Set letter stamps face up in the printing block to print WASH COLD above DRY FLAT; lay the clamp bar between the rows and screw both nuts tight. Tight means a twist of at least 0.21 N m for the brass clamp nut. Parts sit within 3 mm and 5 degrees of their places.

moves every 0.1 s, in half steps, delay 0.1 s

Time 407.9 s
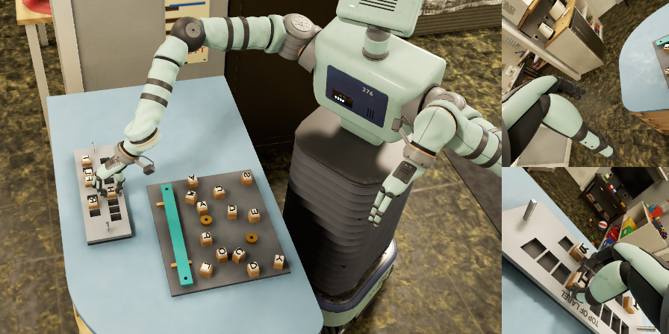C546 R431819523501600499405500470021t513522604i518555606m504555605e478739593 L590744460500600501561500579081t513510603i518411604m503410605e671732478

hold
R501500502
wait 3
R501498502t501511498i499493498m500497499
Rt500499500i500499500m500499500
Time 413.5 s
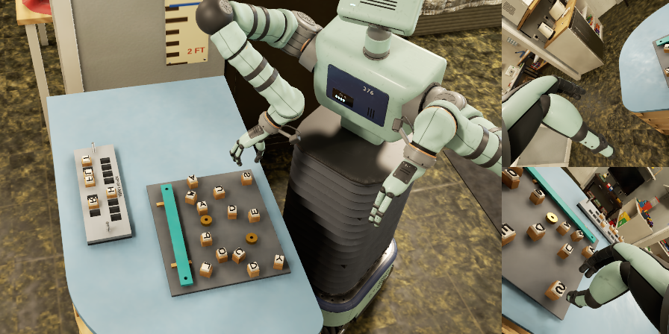C546 R521805545500600500403500474034t513516605i517562606m504563605e494714578 L590744459499600501561500579081t513510603i518411604m503410605e671732478

R501506502
R500512500
R499520498499500498500
R500526500
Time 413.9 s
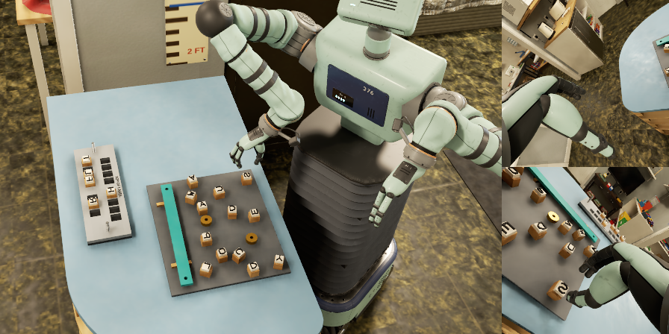C546 R521807545500600500403500474034t513516605i517562606m504563605e494715577 L590744459499600501561500579081t513510603i518411604m503410605e671732478

R502532499
R502534499
R501532502
R501528502
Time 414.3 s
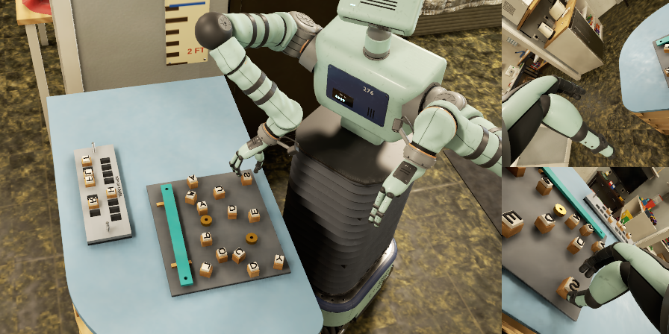C546 R521815544501600500403500474034t513516605i517562606m504563605e494721573 L590744459499600501561500579081t513510603i518411604m503410605e671732478

R501522502
R501516504
hold
hold
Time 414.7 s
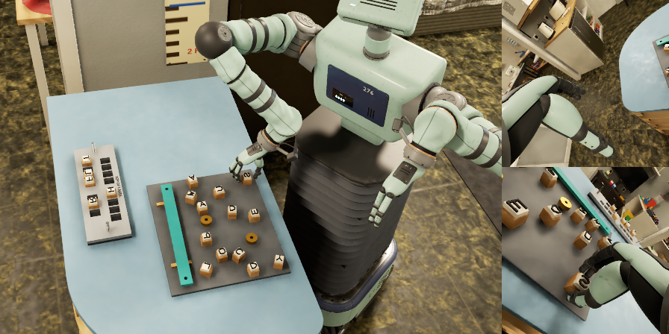C546 R521819544501600500403500474034t513516605i517562606m504563605e494725570 L590744459499600501561500579081t513510603i518411604m503410605e671732478

hold
R499498503
hold
R497500503
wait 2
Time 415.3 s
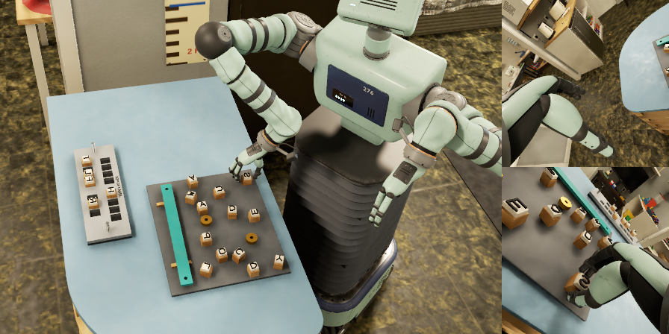C546 R521820544501600499403500474034t513516605i517562606m504563605e494726570 L590744459499600501561500579081t513510603i518411604m503410605e671732478

hold
Rt500506500i500494500m500495500
hold
Rt500506500i500494500m500495500
Rt500505500i500493500m500495500
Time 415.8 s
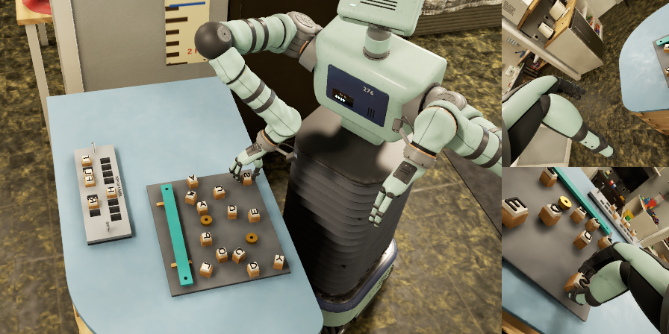C546 R521820545501600499403500474025t513520605i517558606m504559605e494726570 L590744459499600501561500579081t513510603i518411604m503410605e671732478

Rt500500499i500498500m500495500
Rm500497500
Rt500509498i500494498m500499499
Rt501518495i500489496m500498498
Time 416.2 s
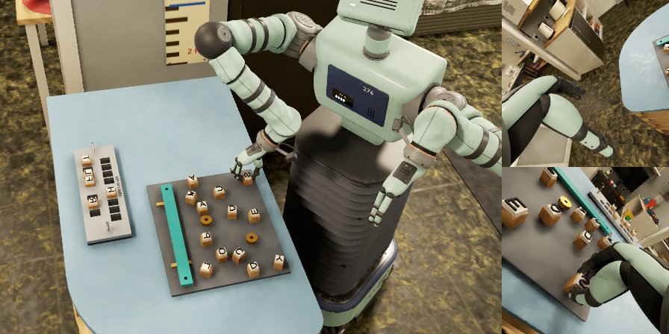C546 R521820545501600499403500474024t513519604i517556606m504556606e494726570 L590744459499600501561500579081t513510603i518411604m503410605e671732478

Rt502524493i500486495m500495497
Rt502522493
Rm500494498
hold
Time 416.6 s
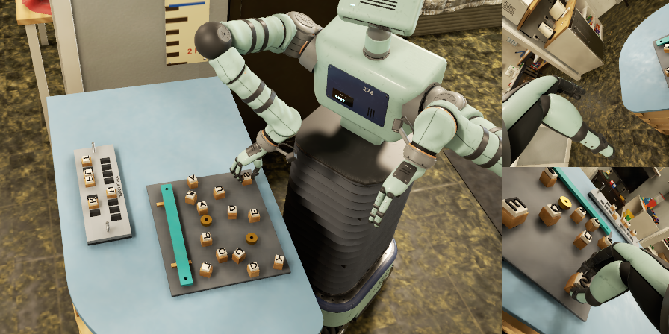C546 R521820545501600499403500474021t512522604i518555605m504556605e494726570 L590744459499600501561500579081t513510603i518411604m503410605e671732478

hold
hold
R501496504
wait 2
Rt504520494
R501496502
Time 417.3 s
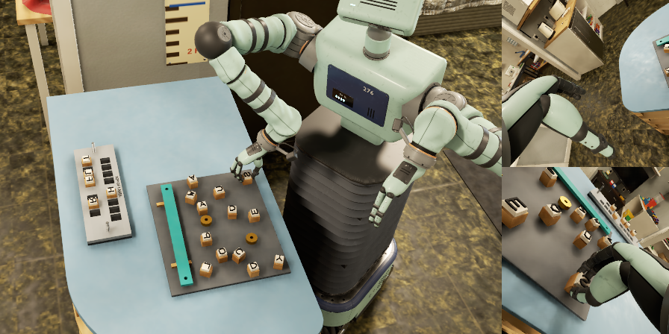C546 R521820545501600499403500474021t512522604i518555605m504556605e494726570 L590744459499600501561500579081t513510603i518411604m503410605e671732478

R499484503
R499468504
R499448503
R494436502
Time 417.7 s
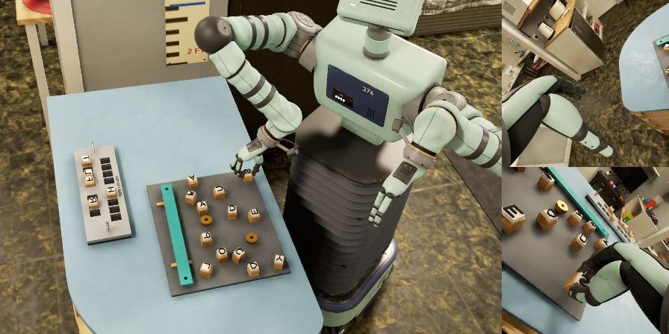C546 R521815545501600499403500474021t514522604i518555605m504556605e494723572 L590744459499600501561500579081t513510603i518411604m503410605e671732478

R469448495
R439468486
R422484479500498500500
R417496476
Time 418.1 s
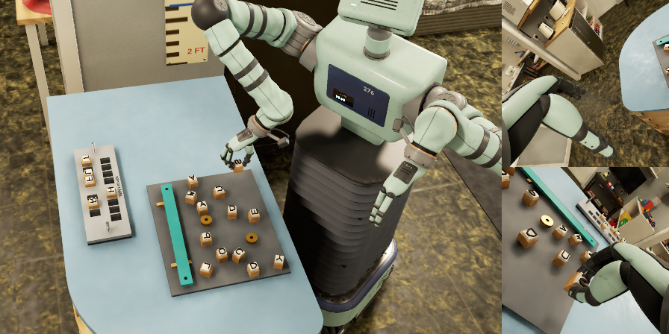C546 R512806542501600500403501474021t514522604i518555605m504556605e491714583 L590744459499600501562500579081t513510603i518411604m503410605e671732478

R417498476
R418498474
R421498475499498503500
R423500476
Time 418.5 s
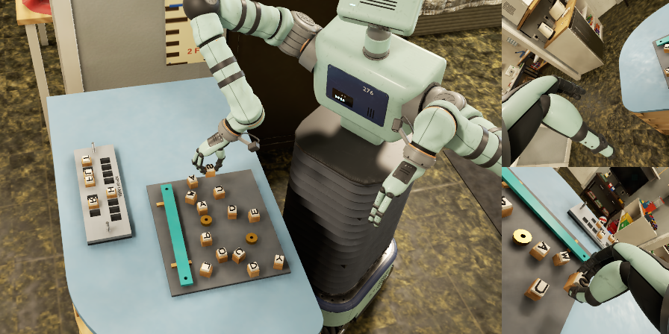C546 R493806536501600500404501473021t514522604i518555605m504556605e485716593 L590744459499600501561500579081t513510603i518411604m503410605e671732478

R423500474
R421498475
R421496477
R421496477498498501500
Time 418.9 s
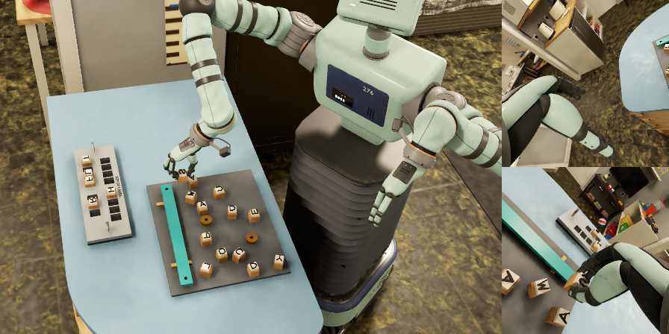C546 R475806530501600500404501472021t514522604i518555605m504556605e483719597 L590744459499600501561500579081t513510603i518411604m503410605e672732478

R419496477
R419498477
R419498475499498503500
R419498475t501521493i499486495
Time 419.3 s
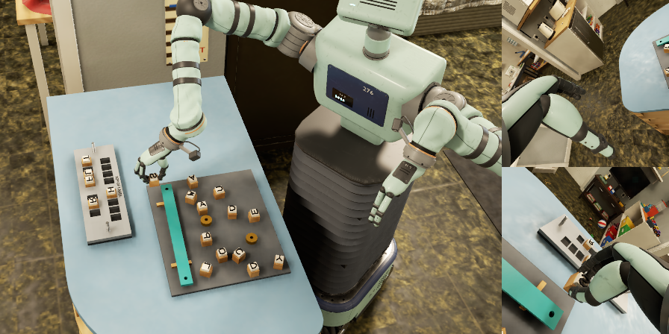C546 R457806525501600500404501471021t514522604i518555605m504556605e481723597 L590744460499600500561500579081t513510603i518411604m503410605e672732478

R419496475
R423498474
R432504478
R443512480498498501500
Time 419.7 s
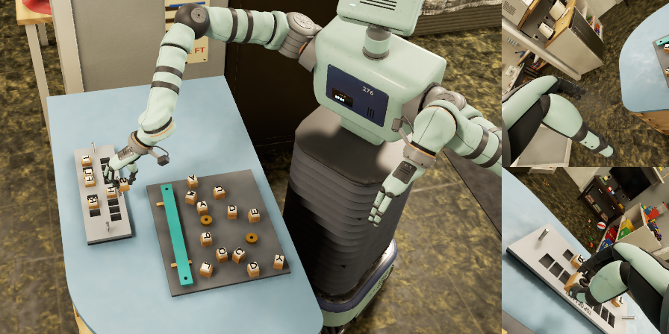C546 R439806519501600500404501471020t513522604i518555605m504556605e480729593 L590744460500600500561500579081t513510603i518411604m503410605e672732478

R469522489
R492530496
R502526499
R504516501
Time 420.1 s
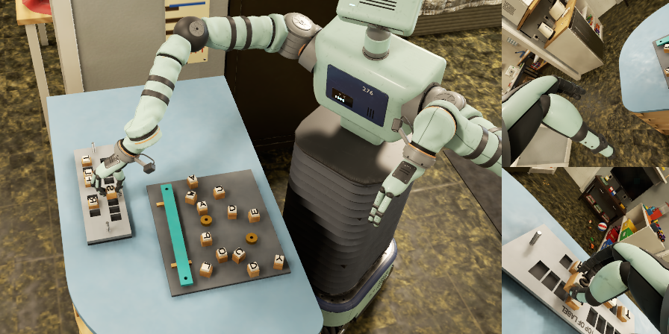C546 R433811517501600499405501470020t513522604i518555605m504556605e480735589 L590744460500600501561500579081t513510603i518411604m503410605e672732478

hold
hold
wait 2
R503502503
R503506503501500502500
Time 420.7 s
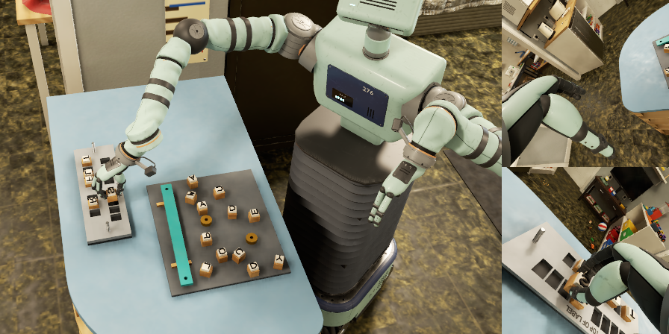C546 R433813517501600499405500470020t513522604i518555605m504556605e480737588 L590744460500600501561500579081t513510603i518411604m503410605e672732478

R501508504
R501510504
R501508504
R503504503
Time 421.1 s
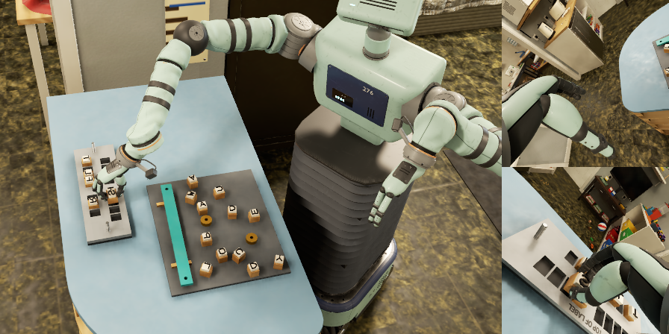C546 R433816517500600500405500470020t513522604i518555605m504556605e480738588 L590744459500600501561500579081t513510603i518411604m503410605e672732478

R503502501
hold
hold
hold
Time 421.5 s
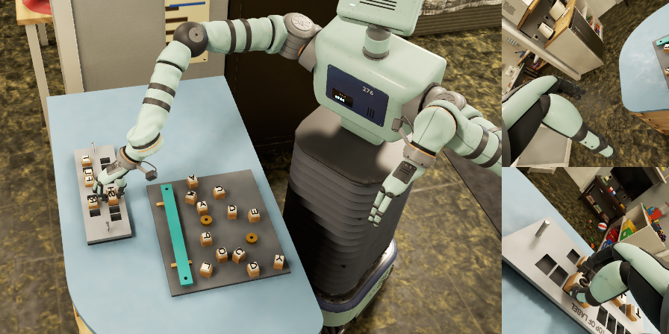C546 R433817517500600499405500470020t513522604i518555605m504556605e480739588 L590744460500600501561500579081t513510603i518411604m503410605e672732478

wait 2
R503496503
hold
R501496504500502500500
R501496502
Rt503521493
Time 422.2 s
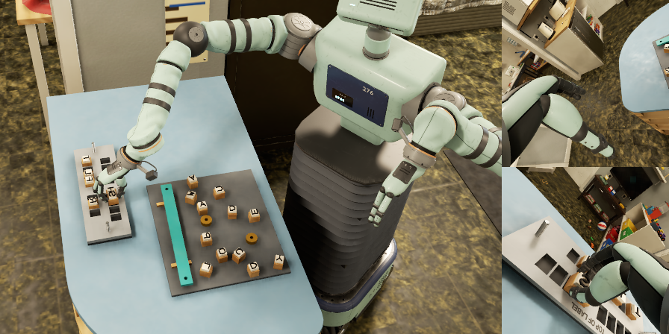C546 R434817517500600500404500471020t513522604i518555605m504556605e480738588 L590744460500600501561500579081t513510603i518411604m503410605e672732478

hold
hold
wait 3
R503498501
R503500501
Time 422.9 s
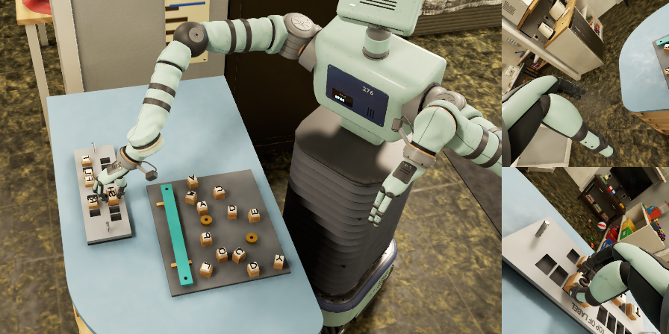C546 R434817517500600500404500471020t513522604i518555605m504556605e480739588 L590744460500600501561500579081t513510603i518411604m503410605e672732478

R501500502
R501500504
R501500504
R501500502
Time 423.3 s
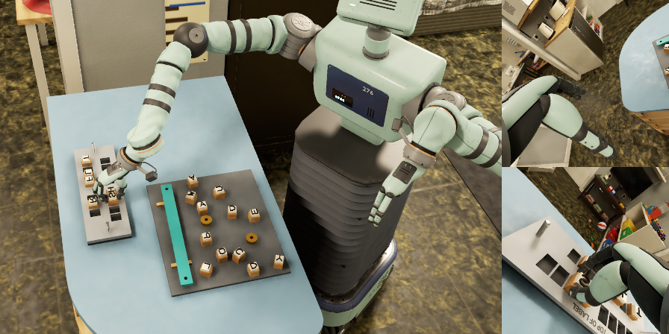C546 R434817517500600500404500471020t513522604i518555605m504556605e480739587 L590744460500600501561500579081t513510603i518411604m503410605e672732478

hold
R503498501
R503500503
hold
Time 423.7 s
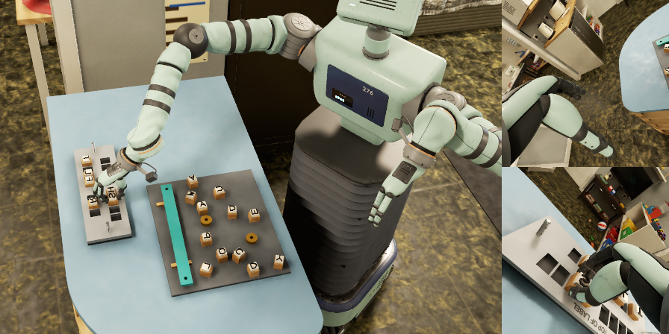C546 R434818517500600500404500471020t513522604i518555605m503556605e480739587 L590744459500600501561500579081t513510603i518411604m503410605e672732478

R501500502
R501500502
hold
R501498502
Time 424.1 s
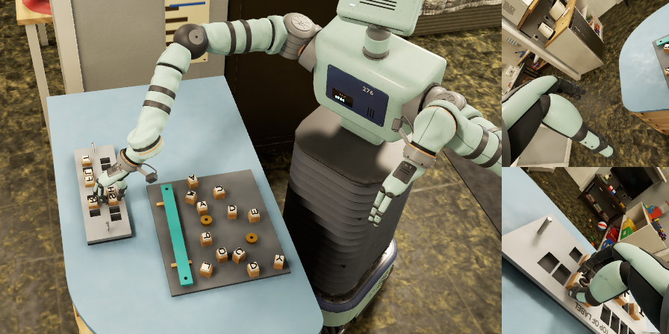C546 R434819517500600500404500471020t513522604i518555605m503556605e480740587 L590744460500600501561500579081t513510603i518411604m503410605e672732478

R501500502
R503500501
R503500503
hold
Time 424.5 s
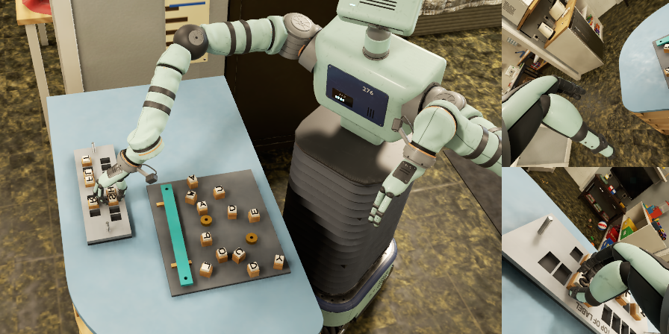C546 R434819517500600500404500471020t513522604i518555605m503556605e480740587 L590744460500600501561500579081t513510603i518411604m503410605e672732478

R501500502
R501500502
hold
R501500502
hold
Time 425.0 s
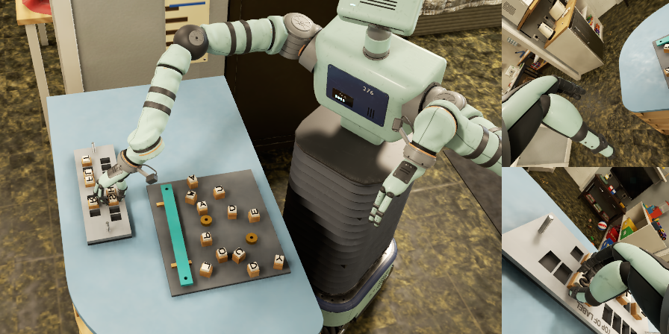C546 R434820517500600500404500471020t513522604i518555605m503556605e480740587 L590744460499600501561500579081t513510603i518411604m503410605e672732478

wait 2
R501498502t501511497i499492498m500497499
Rt500501500i500499500m500499500
Rt500499500i500501500m500501500
Rt500499500i500502500m500502500
Rt500499500i500502500m500503500
Rt500498500i500503500m500503500
Rt500497500i500503500m500503500
Ri500503500m500501500
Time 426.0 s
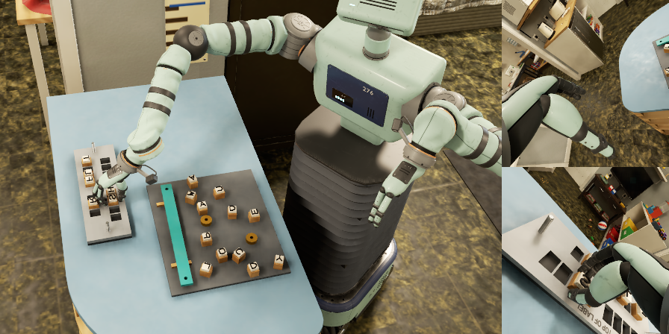C546 R433820517500600500404500471027t513519605i518558606m503559605e480741587 L590744459500600501561500579081t513510603i518411604m503410605e672732478

Rm500501500
hold
R501494502
R503490501
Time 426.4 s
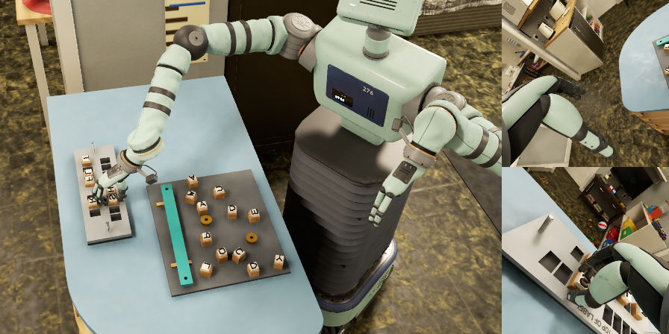C546 R433820517500600500404500471031t513517604i518561606m503560605e480740587 L590744460500600501561500579081t513510603i518411604m503410605e672732478

R503484503
R501476504
R503470503m500501500
R503468501
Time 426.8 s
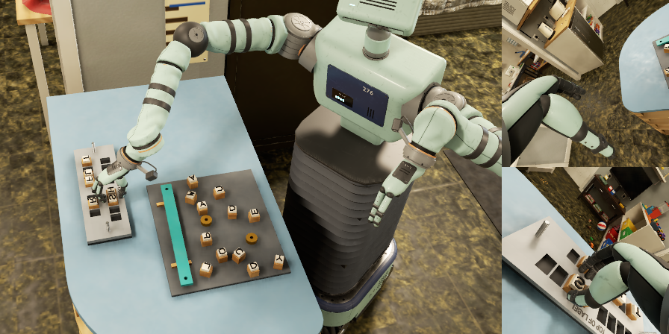C546 R434816517500600500404500471031t513517604i518561606m503560605e480739588 L590744460500600501561500579081t513510603i518411604m503410605e672732478

R503472501t500501500
hold
hold
hold
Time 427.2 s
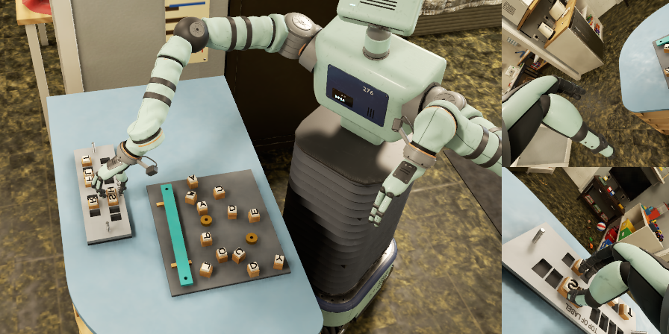C546 R434812517500600500404500471031t513518604i518561606m503561605e480736589 L590744460500600501561500579081t513510603i518411604m503410605e672732478

R505484503
R512468505
R525456505500504500500
R537452505500512500500t500498500i500502500m500502501
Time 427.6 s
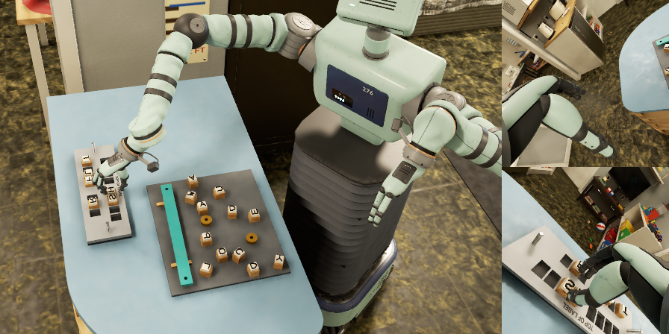C546 R436808517500600499404500471030t513518604i518561606m503561605e480733590 L590744459500600501561500579081t513510603i518411604m503410605e672732478

R545462503500522500500
R549478501500530500500m500502500
R549490501500534500500
R550498499502536499500
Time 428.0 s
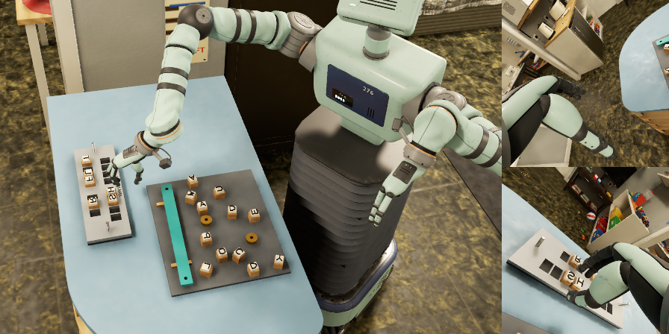C546 R444802517499600499401499486034t513516604i518563606m503563606e482726589 L590744460500600501561500579081t513510603i518411604m503410605e672732478

R550498499502536499500
R549496501500534500500
R549496501499534498500
R549498501499534498500
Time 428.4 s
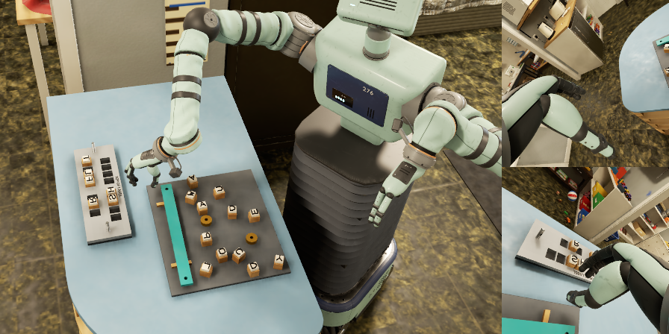C546 R456801517499600499401499516034t513516604i518563606m503563605e487724582 L590744459500600501561500579081t513510603i518411604m503410605e672732478

R546500500502534499500
R546498500502534499500
R546498500500534500500
R547498502500534500500
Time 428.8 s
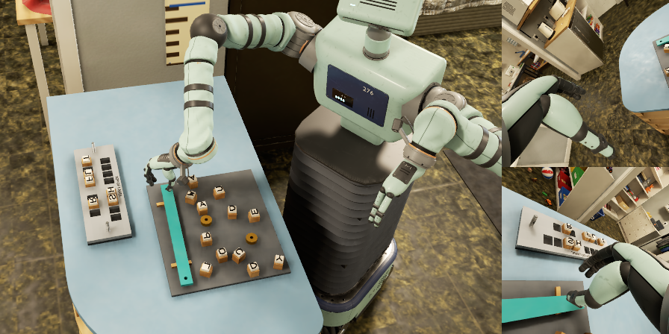C546 R467802517499600499409500542034t513516604i518563606m503563605e491723575 L590744459500600501561500579081t513510603i518411604m503410605e672732478

R547496502500534500500
R546496500500534500500
R546498500499534498500
R546498500499534498500
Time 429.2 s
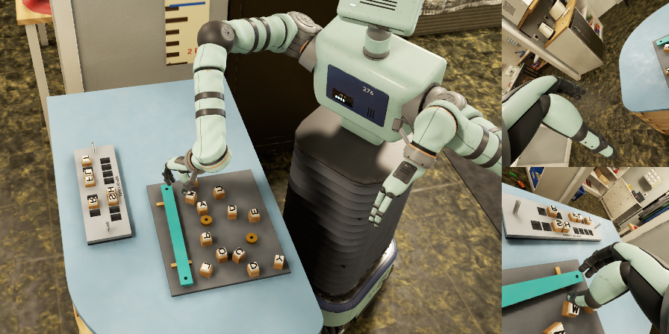C546 R477801517499600499424500564034t513516604i518563606m503563605e496724569 L590744459500600501561500579081t513510603i518411604m503410605e672732478

R547498502502534499500
R547498502502534499500
R549498501499534498500
R549498501499534498500
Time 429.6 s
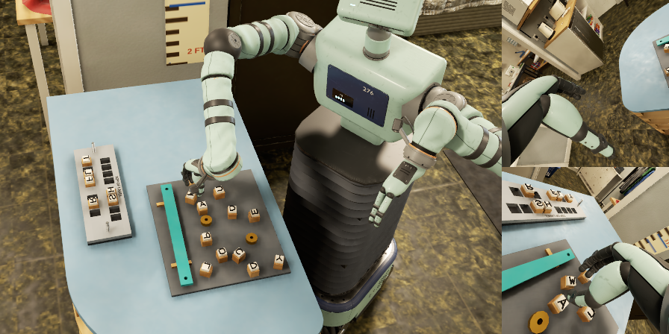C546 R488802516499600500443500582034t513516604i518563606m503563605e500725564 L590744459500600501561500579081t513510603i518411604m503410605e672732478

R547498504500534500500
R547496504500534500500
R547498502500534500500
R547500502500534500500
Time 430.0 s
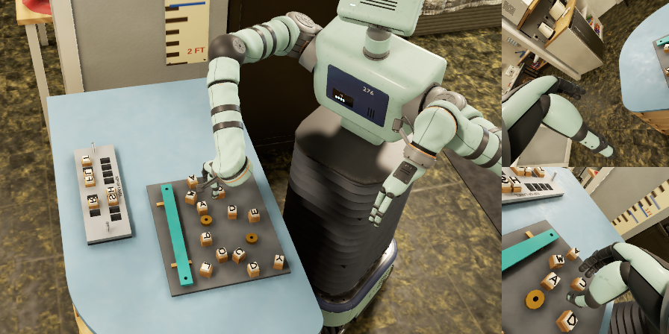C546 R499801516499600500467500594034t513516604i518563606m503563605e503727560 L590744459499600501561500579081t513510603i518411604m503410605e672732478

R549502501499530498500
R547506502499526498500
R539510504499516498500
R528512504499506498500
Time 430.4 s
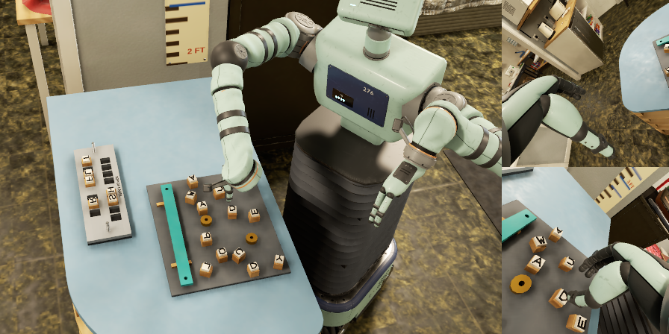C546 R510803516499600500488500599034t513516604i518563606m503563605e505730558 L590744459499600501561500579081t513510603i518411604m503410605e672732478

R516508503500502500500
hold
hold
hold
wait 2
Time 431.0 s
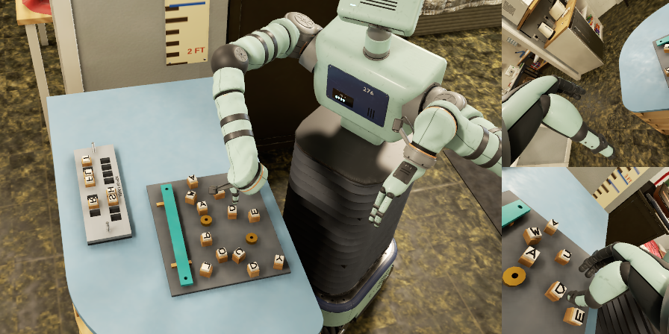C546 R513805516499600500490500599034t513516604i518563606m503563605e505732557 L590744459499600501561500579081t513510603i518411604m503410605e671732478

R497496503
hold
hold
hold
R501506502
